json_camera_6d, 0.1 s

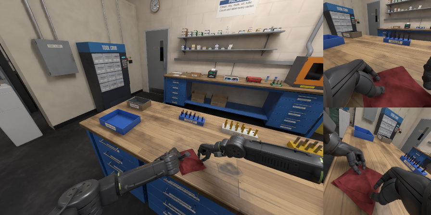R 208 269 571, -29 89 35, -36 -44 82, 3, tips 13 28 104, 13 50 105, 5 37 62, -8 34 55, -18 33 50. L 112 284 616, 59 59 55, 34 43 -83, 8, tips 12 -25 105, 13 -54 106, 5 -37 62, -8 -34 55, -18 -33 50. Camera 1431, 0 -89 -46
{"right": {"position": [0.208, 0.269, 0.571], "rotation": [-0.888, -0.112, -0.446, -0.358, -0.438, 0.825], "gripper": 0.003, "thumb": [0.013, 0.028, 0.104], "index": [0.013, 0.050, 0.105], "middle": [0.005, 0.037, 0.062], "ring": [-0.008, 0.034, 0.055], "little": [-0.018, 0.033, 0.050]}, "left": {"position": [0.112, 0.284, 0.616], "rotation": [0.728, -0.684, -0.056, 0.343, 0.433, -0.833], "gripper": 0.008, "thumb": [0.012, -0.025, 0.105], "index": [0.013, -0.054, 0.106], "middle": [0.005, -0.037, 0.062], "ring": [-0.008, -0.034, 0.055], "little": [-0.018, -0.033, 0.050]}}

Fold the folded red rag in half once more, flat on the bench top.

{"right": {"position": [0.206, 0.269, 0.572], "rotation": [-0.888, -0.114, -0.446, -0.358, -0.438, 0.824], "gripper": 0.004, "thumb": [0.012, 0.028, 0.105], "index": [0.013, 0.050, 0.106], "middle": [0.005, 0.037, 0.062], "ring": [-0.008, 0.034, 0.056], "little": [-0.018, 0.033, 0.051]}, "left": {"position": [0.112, 0.286, 0.618], "rotation": [0.729, -0.683, -0.053, 0.344, 0.432, -0.834], "gripper": 0.010, "thumb": [0.012, -0.023, 0.105], "index": [0.012, -0.057, 0.106], "middle": [0.005, -0.037, 0.063], "ring": [-0.008, -0.033, 0.055], "little": [-0.017, -0.033, 0.050]}}
